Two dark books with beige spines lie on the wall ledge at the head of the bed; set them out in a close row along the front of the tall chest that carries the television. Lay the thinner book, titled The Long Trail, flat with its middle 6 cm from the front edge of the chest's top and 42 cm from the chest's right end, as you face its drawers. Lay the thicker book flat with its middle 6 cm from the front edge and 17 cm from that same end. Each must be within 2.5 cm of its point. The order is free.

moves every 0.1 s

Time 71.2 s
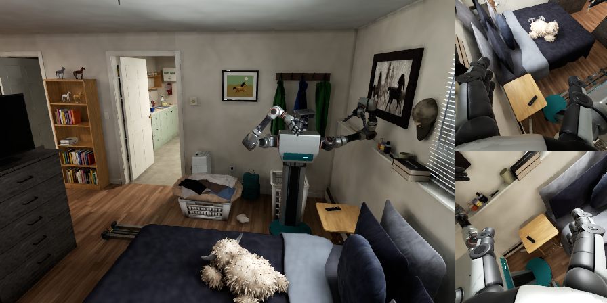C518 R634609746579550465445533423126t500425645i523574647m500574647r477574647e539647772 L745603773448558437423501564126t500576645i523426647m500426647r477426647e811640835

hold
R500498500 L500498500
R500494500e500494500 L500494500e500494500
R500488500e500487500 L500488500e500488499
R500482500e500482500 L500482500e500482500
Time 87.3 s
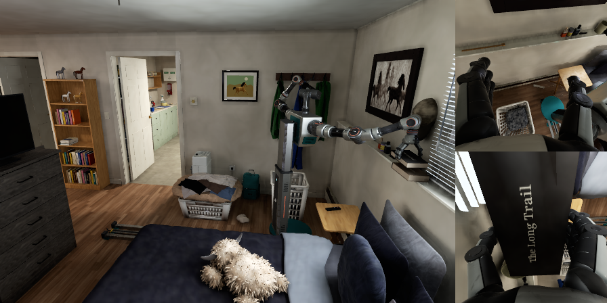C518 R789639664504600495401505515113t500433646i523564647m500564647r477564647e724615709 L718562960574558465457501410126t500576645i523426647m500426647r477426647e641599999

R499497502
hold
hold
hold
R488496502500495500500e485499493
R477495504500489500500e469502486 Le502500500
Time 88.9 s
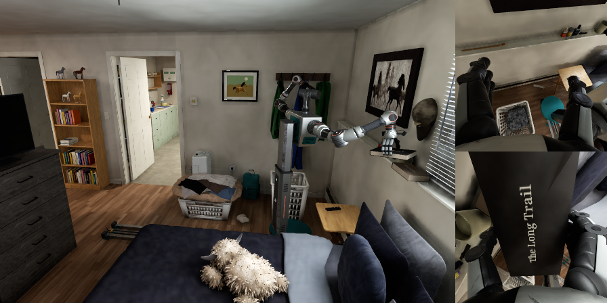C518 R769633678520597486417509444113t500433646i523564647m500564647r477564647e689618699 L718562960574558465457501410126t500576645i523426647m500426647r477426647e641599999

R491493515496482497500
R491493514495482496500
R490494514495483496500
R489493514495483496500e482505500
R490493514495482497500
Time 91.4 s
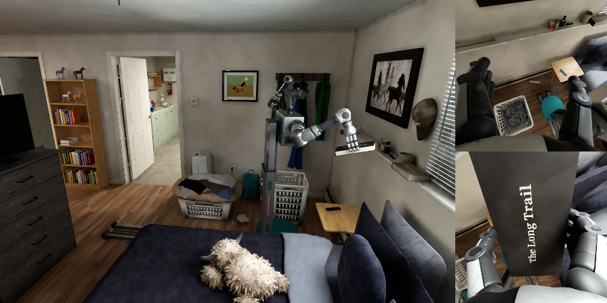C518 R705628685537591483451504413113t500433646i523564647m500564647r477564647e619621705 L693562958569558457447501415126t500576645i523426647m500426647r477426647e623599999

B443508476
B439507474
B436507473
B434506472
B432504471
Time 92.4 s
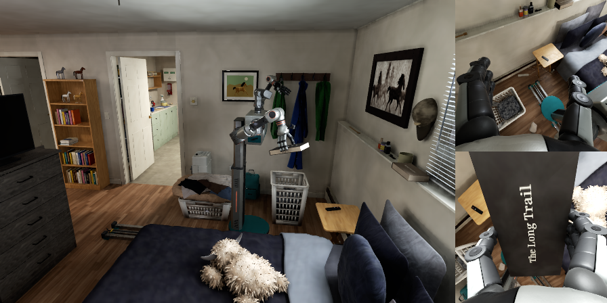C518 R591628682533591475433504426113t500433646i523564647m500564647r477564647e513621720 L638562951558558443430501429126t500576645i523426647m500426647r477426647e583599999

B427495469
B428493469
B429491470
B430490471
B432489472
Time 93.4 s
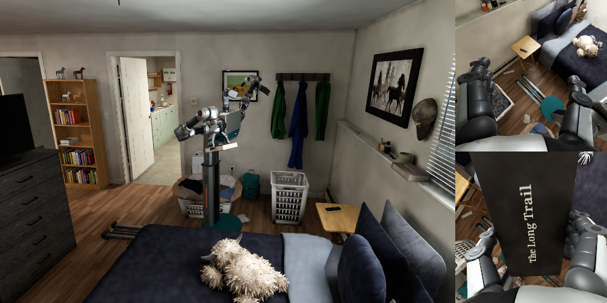C518 R477628688527591469419504442113t500433646i523564647m500564647r477564647e408621743 L581562941545558432416501445126t500576645i523426647m500426647r477426647e542599999

B453486479
B458486480
B462487482
B466489485
B471489487
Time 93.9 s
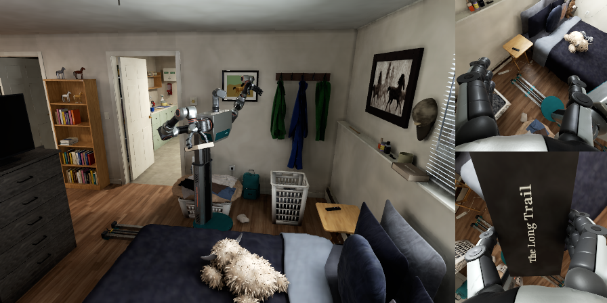C518 R442628691525591467415504447113t500433646i523564647m500564647r477564647e375621752 L562562937540558429413501451126t500576645i523426647m500426647r477426647e528599999

B476490489
B480493491
B485495493
B490496495
B495497497
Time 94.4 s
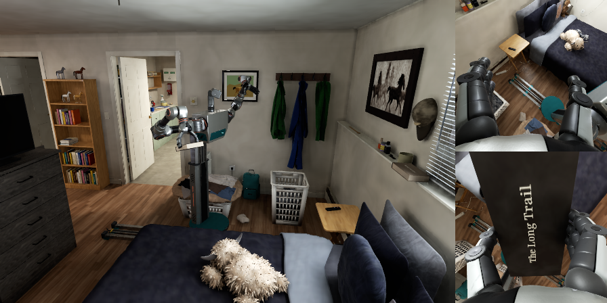C518 R427628693524591466414504450113t500433646i523564647m500564647r477564647e360621756 L554562936538558428412501453126t500576645i523426647m500426647r477426647e522599999

B498499499
B496499498
B491496496
B486494493
B481492490
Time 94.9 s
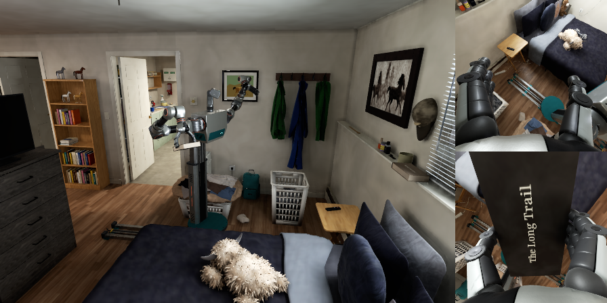C518 R420628694523591466413504451113t500433646i523564647m500564647r477564647e355621758 L551562934537558428411500455126t500576645i523426647m500426647r477426647e520599999

B476490488
B472487486
B468485485
B464484483
B460481480
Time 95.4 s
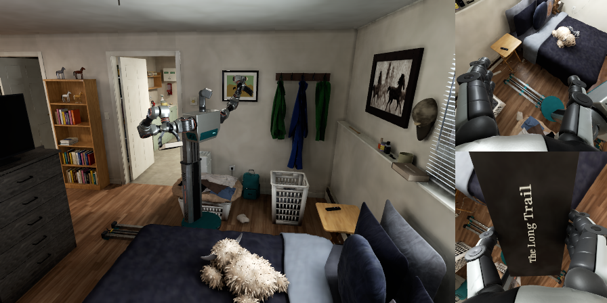C518 R390628698521591465410504456113t500433646i523564647m500564647r477564647e330621765 L535562930533558426408500460126t500576645i523426647m500426647r477426647e509599999

B457478478
B453476477
B450474475
B448470474
B447468472
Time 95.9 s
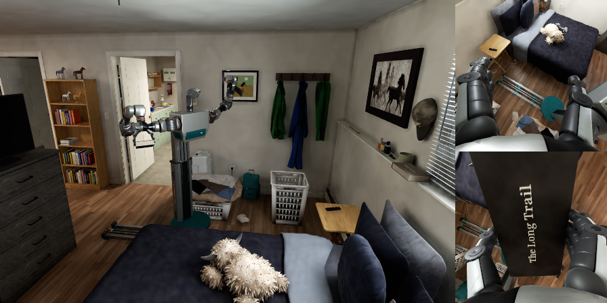C518 R342628707517591463406504465113t500433646i523564647m500564647r477564647e290621778 L507562924526558423405500469126t500576645i523426647m500426647r477426647e491599999

B444466471
Rt500538502i500478503r500480503 B443463470
B442460470
B442459469
B442457469
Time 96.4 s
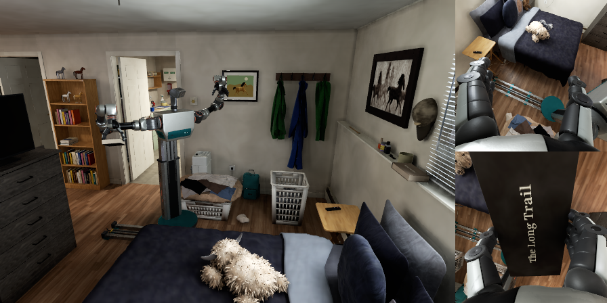C518 R282628719513591461403504476113t500433646i523564647m500564647r477564647e240621797 L472562916517558420402501480126t500576645i523426647m500426647r477426647e467599999

B442454468
B443453468
B444452468
B446451469
B448450469
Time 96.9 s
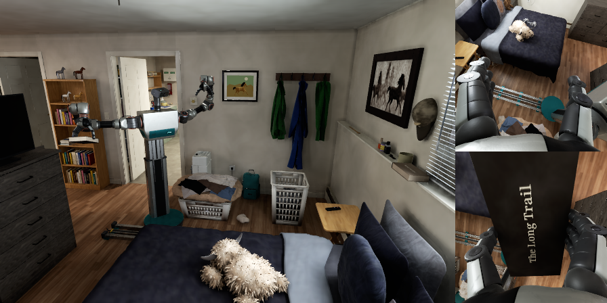C518 R221628735508591460401504488113t500433646i523564647m500564647r477564647e189621818 L433562908507558419400501492126t500576645i523426647m500426647r477426647e439599999

B451450470
B453450470
B456451471
B459452472
B461454474
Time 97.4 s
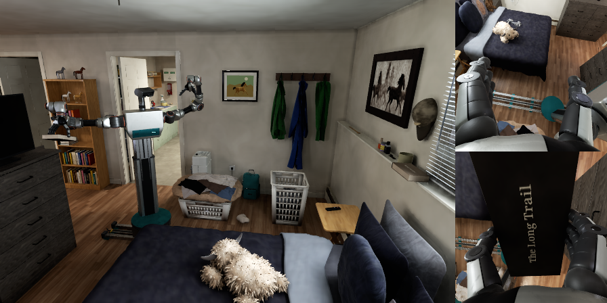C518 R166628752504591459400504499113t500433646i523564647m500564647r477564647e143621838 L396562899498558419400501503126t500576645i523426647m500426647r477426647e412599990

B464456475
B468457477
B472460478
R502499499 B474464480
B477467482
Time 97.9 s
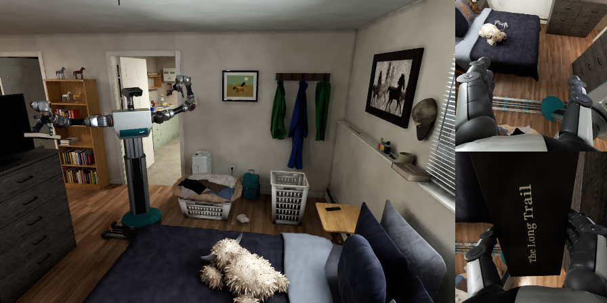C518 R126628766501591459400504508113t500433646i523564647m500564647r477564647e109621855 L367562893491558419401501511126t500576645i523426647m500426647r477426647e391599983

B481470484
B483474486
B486478489
B490482491
B492487493
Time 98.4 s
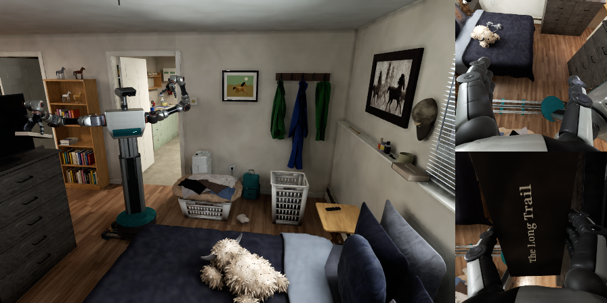C518 R104628774499591459401504512113t500433646i523564647m500564647r477564647e090621864 L351562891487558420401501516126t500576645i523426647m500426647r477426647e378599978

B494491495
B498495498
hold
hold
hold
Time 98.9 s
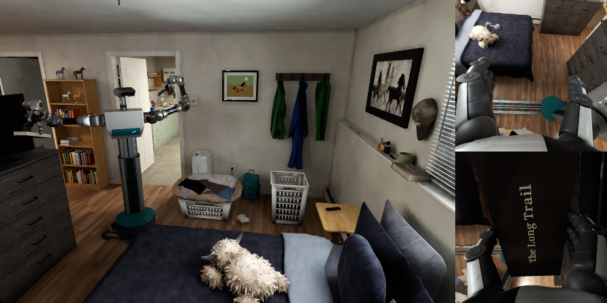C518 R102628775498591459401504513113t500433646i523564647m500564647r477564647e087621866 L350562890487558420401501517126t500576645i523426647m500426647r477426647e376599977

hold
hold
R498501500
R494510497502500500500
R488521493504500500500
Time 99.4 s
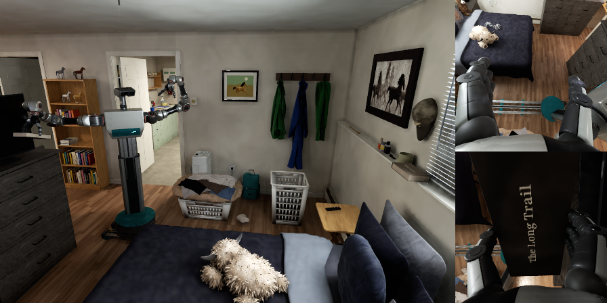C518 R100631774498592461401504513113t500433646i523564647m500564647r477564647e087621866 L350562890487558420401501517126t500576645i523426647m500426647r477426647e376599977

R484530490505501501500
R481534489506501501500
R480535489506500501500
R480535489505500501500
R480534489505501501500e501504490
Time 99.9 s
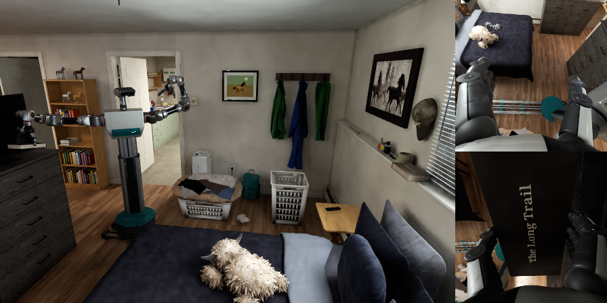C518 R089651767497596472401501514113t500433646i523564647m500564647r477564647e087620864 L350562890487558420401501517126t500576645i523426647m500426647r477426647e376599977

R480534489506501501500
R483531489505501501500
R485526491504501501500
R492514495
hold
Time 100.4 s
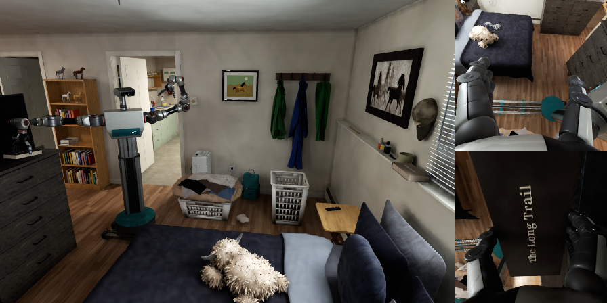C518 R082665763496598479401499515113t500433646i523564647m500564647r477564647e088621857 L350562890487558420401501517126t500576645i523426647m500426647r477426647e376599977

hold
R501497502500500500500
hold
R498500500
R491507499502500500500
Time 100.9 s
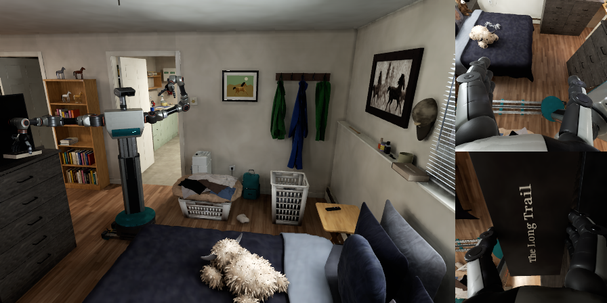C518 R081665763496598479401499515113t500433646i523564647m500564647r477564647e088621857 L350562890487558420401501517126t500576645i523426647m500426647r477426647e376599977

R483515500505500499500
R479519500507500499500
R478519500506500499500
R481517499505500500500
R485514500504500500500
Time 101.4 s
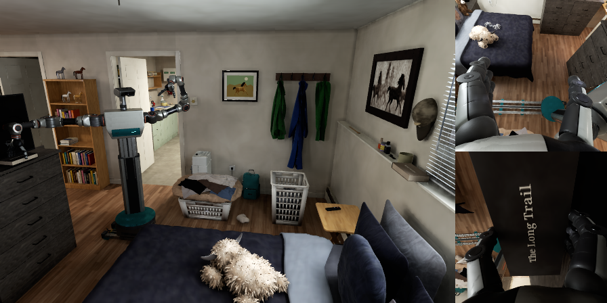C518 R070676763498600490401500514113t500433646i523564647m500564647r477564647e090621850 L350562890487558420401501517126t500576645i523426647m500426647r477426647e376599977

R489510501
R489509502
R492507502
R495505502
R496503502
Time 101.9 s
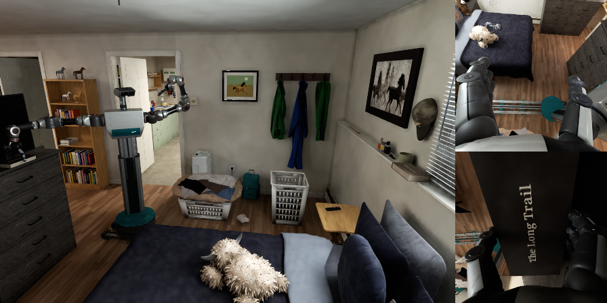C518 R065681763498600491401499514113t500433646i523564647m500564647r477564647e091622848 L350562890487558420401501517126t500576645i523426647m500426647r477426647e376599977

R498502501
hold
R500499500
hold
hold
R500500500t500519503i500489502m500490502r500490502
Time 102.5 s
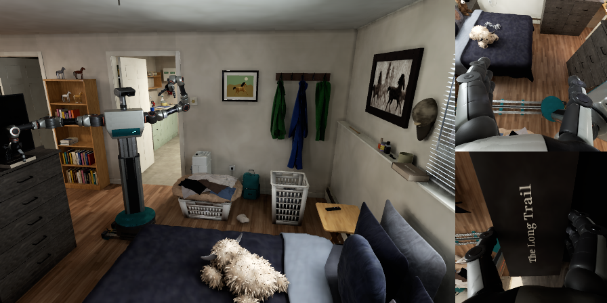C518 R065682763498600491401500515113t500433646i523564647m500564647r477563647e091622848 L350562890487558420401501517126t500576645i523426647m500426647r477426647e376599977

Rt500501500i500500501m500500501r500500501
Rt500499500i500501500m500501500r500501500
Rt500499500i500501500m500501500r500501500
Rt500499501i500501500m500501500r500501500
Rt500498500i500502500m500502500r500502500
Rt500494500i500508500m500508500r500508500
Rt500494500i500507500
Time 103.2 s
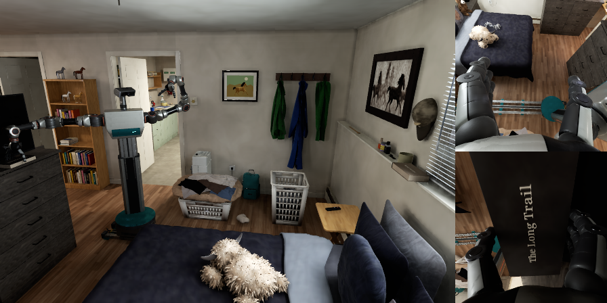C518 R065682763498600491401499514124t500428645i523570647m500569647r477569647e091622848 L350562890487558420401501517126t500576645i523426647m500426647r477426647e376599977

Rt500496500
hold
hold
R500498500
R501491501
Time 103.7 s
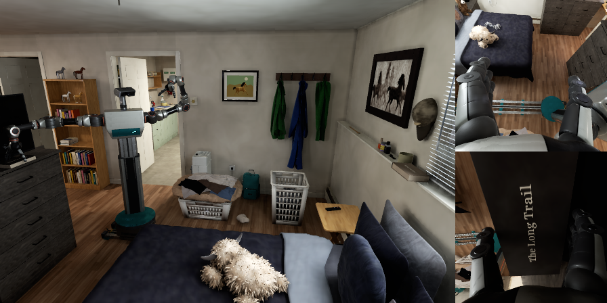C518 R065681763498600491401499514126t500424645i523574647m500574647r477574647e091622848 L350562890487558420401501517126t500576645i523426647m500426647r477426647e376599977

R502482501
R504475502499503500500
R506472503497509500500
R508474503495514500500
R510479504494516500500e494503516
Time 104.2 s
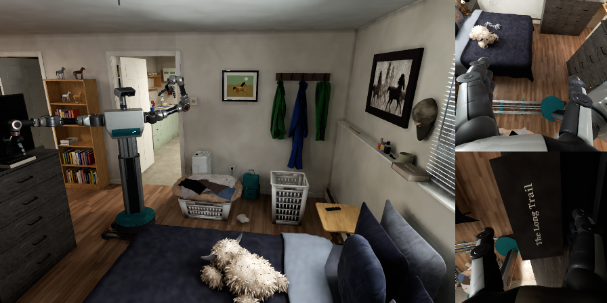C518 R069667764496599486404500529126t500424645i523574647m500574647r477574647e090620852 L350562890487558420401501517126t500576645i523426647m500426647r477426647e376599977

R510483504493516499500e495504516
R510485503492516499500e496500517
R509486503493517499500e496499515
R510485503493517499500
R511484503493516499500
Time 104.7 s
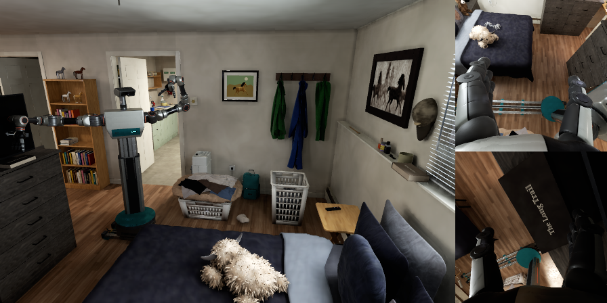C518 R074659766490596474418508557126t500424645i523574647m500574647r477574647e087621861 L350562890487558420401501517126t500576645i523426647m500426647r477426647e376599977

R510485503493516500500
R510485503493517500500
R509485503493517499500
R510485503493516499500
R510485503493516500500
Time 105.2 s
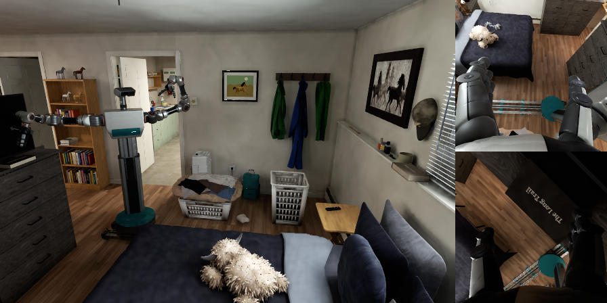C518 R079650768481592465440517578126t500424645i523574647m500574647r477574647e087620867 L350562890487558420401501517126t500576645i523426647m500426647r477426647e376599977

R510485503493517500500
R511485502493517499500e500502501
R511486502493516499500e500502500
R510485502493516500500e500501499
R510485503493517500500e500500498
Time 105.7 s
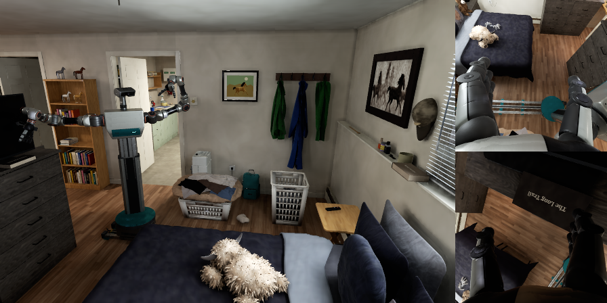C518 R084642769470587461468530590126t500424645i523574647m500574647r477574647e086621868 L350562890487558420401501516126t500576645i523426647m500426647r477426647e375599978

R510485502493517500500
R509487502494515500500
R508489502495513500500
R506492501496509500500
hold
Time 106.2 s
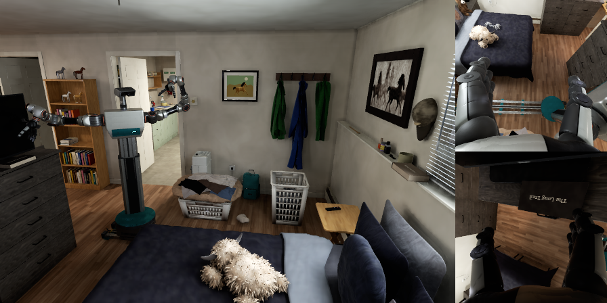C518 R088636770461583460489539591126t500424645i523574647m500574647r477574647e087620866 L350562890487558420401501517126t500576645i523426647m500426647r477426647e376599977

hold
hold
R500500500
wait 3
B500502501
B502504502
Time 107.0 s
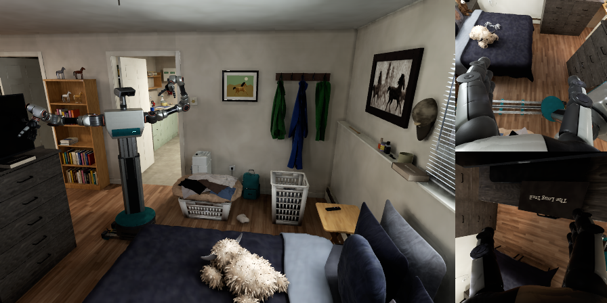C518 R089636770461583460489539592126t500424645i523574647m500574647r477574647e087620866 L350562890487558420401501516126t500576645i523426647m500426647r477426647e376599978

R501500500 B506508504
B508513506
B510518509
B513522511
R502498501 B516526513
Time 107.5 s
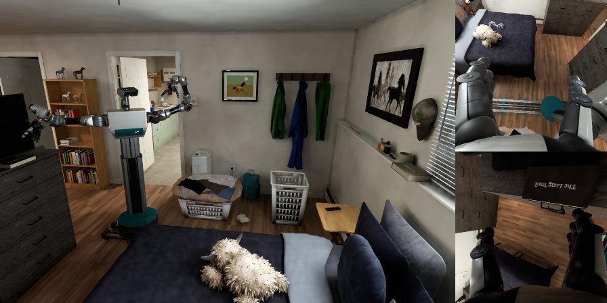C518 R102636764462583459486539591126t500424645i523574647m500574647r477574647e097620860 L360562892489558419401501514126t500576645i523426647m500426647r477426647e383599980

B518530515
B521533517
B524537519
B526540521
B530543523
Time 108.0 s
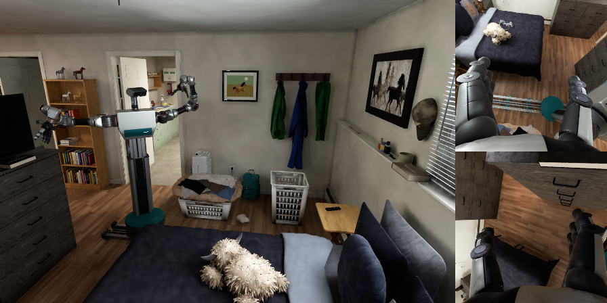C518 R134636752465583457480539590126t500424645i523574647m500574647r477574647e124620847 L383562897495558419400501507126t500576645i523426647m500426647r477426647e401599986

B533546524
B535548525
B538549526
B541551528
B543552529
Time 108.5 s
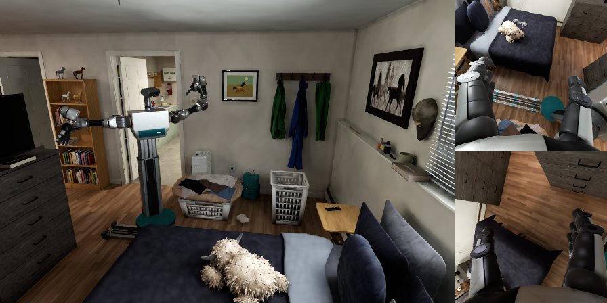C518 R184636735469583453471539588126t500424645i523574647m500574647r477574647e164620829 L417562904503558419400501497126t500576645i523426647m500426647r477426647e426599994

B546552529
B548553530
B550553530
B552551531
B553551531
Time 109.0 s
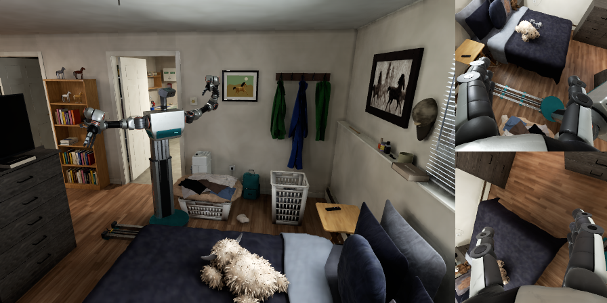C518 R244636718475583450462539584126t500424645i523574647m500574647r477574647e213620808 L457562912512558419401500486126t500576645i523426647m500426647r477426647e454599999

B554550531
B556548530
B556546530
B555544530
B555541529
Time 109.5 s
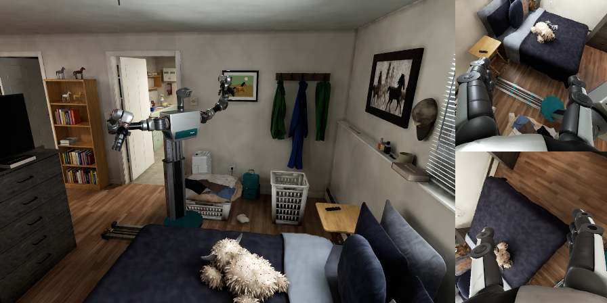C518 R306636702481583448452539579126t500424645i523574647m500574647r477574647e264620789 L495562920521558421403500474126t500576645i523426647m500426647r477426647e482599999

B554538528
B553536527
B551533526
B549531525
B546528523
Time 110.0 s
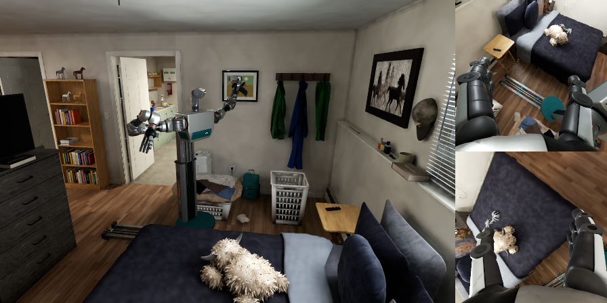C518 R360636691486583446444539574126t500424645i523574647m500574647r477574647e310620773 L526562926529558424406500465126t500576645i523426647m500426647r477426647e504599999

B544525521
B540522520
B537519518
B533516516
B529515514
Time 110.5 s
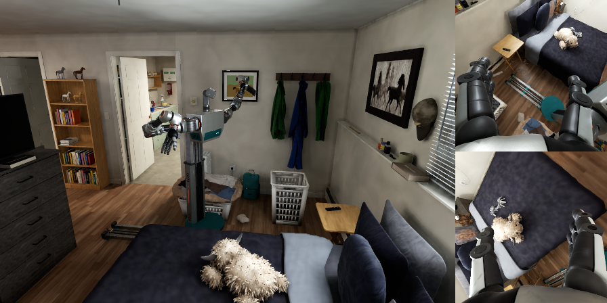C518 R399636684490583445439539569126t500424645i523574647m500574647r477574647e343620762 L547562931534558426409500458126t500576645i523426647m500426647r477426647e519599999

B525512512
B521509510
B516507508
B511505506
B506503503
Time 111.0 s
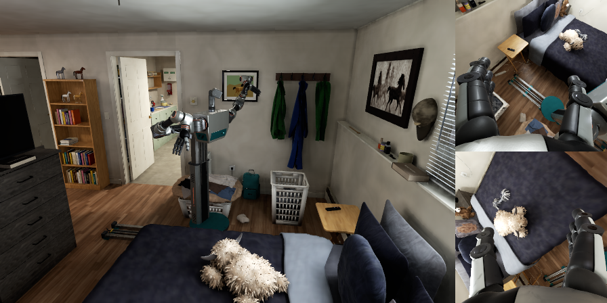C518 R418636681492583445437538567126t500424645i523574647m500574647r477574647e359620757 L557562933537558428411500455126t500576645i523426647m500426647r477426647e525599999

B503502501
B503502501
B507503503
B512505506
B518507509
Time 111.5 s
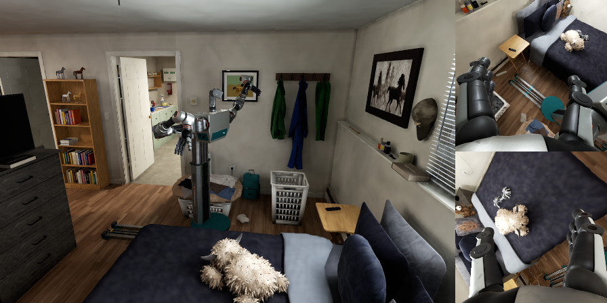C518 R423636681493583444436539566126t500424645i523574647m500574647r477574647e364620756 L559562935538558428411501454126t500576645i523426647m500426647r477426647e528599999

B523509511
B527511512
B531513514
B535514516
B539515519
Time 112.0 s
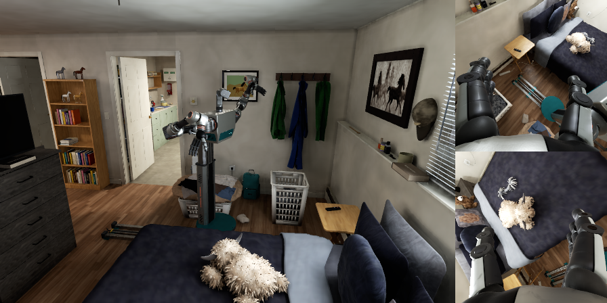C518 R450636677496583444433539563126t500424645i523574647m500574647r477574647e388620749 L573562938542558430414501449126t500576645i523426647m500426647r477426647e537599999

B543516520
B548516522
B552517523
B556518525
B559517526
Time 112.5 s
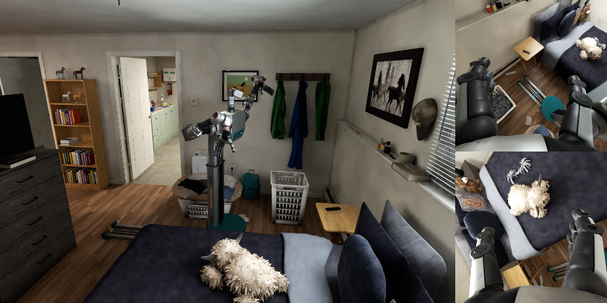C518 R496636672500583444428539557126t500424645i523574647m500574647r477574647e428620739 L597562942547558434418501442126t500576645i523426647m500426647r477426647e554599999

B562516527
B564516528
B567516529
B570514530
B571512530
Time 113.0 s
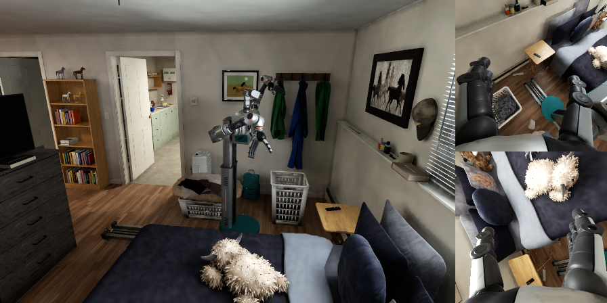C518 R555636668506583444422539549126t500424645i523574647m500574647r477574647e480620727 L626562948554558439425501434126t500576645i523426647m500426647r477426647e575599999

B572511530
B573510531
B574508531
B573506531
B573505530
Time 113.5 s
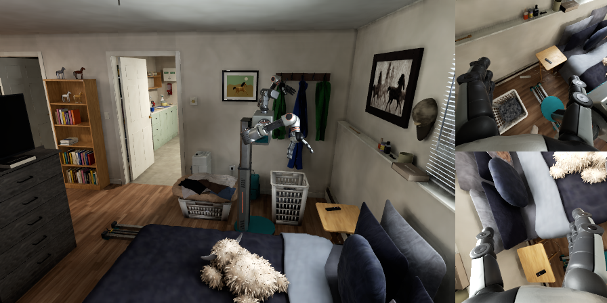C518 R619636667513583446417539539126t500424645i523574647m500574647r477574647e537620716 L657562952561558446434501425126t500576645i523426647m500426647r477426647e597599999

B572503530
B570501529
B567499528
B565498527
B563497527
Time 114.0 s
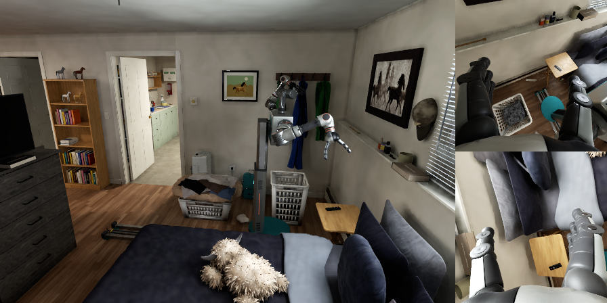C518 R679636667519583447413539530126t500424645i523574647m500574647r477574647e592620708 L685562956567558453442501418126t500576645i523426647m500426647r477426647e618599999

B560495526
B556495524
B552495522
B547493520
B543493519
